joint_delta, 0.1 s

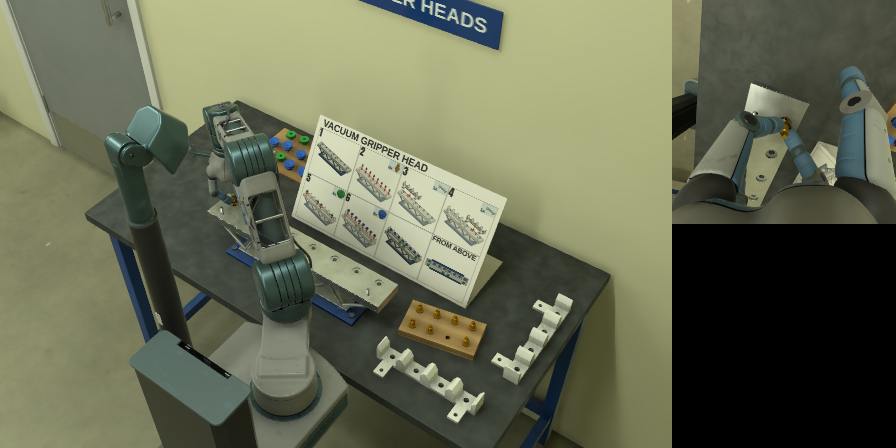R joints -37 -22 32 83 0 65 84, 422 480 137, 0 0 -100, 91 -42 0, 6, tips 0 -13 157, 99 0 155, 0 12 158, -99 0 155. Torso joints 589. Base. Camera -600 -693 1579, 54 44 -71, 61 -80 -3

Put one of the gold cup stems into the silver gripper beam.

R501499503504500493500494t500512493i500500500m500481489r500500500 B500500500
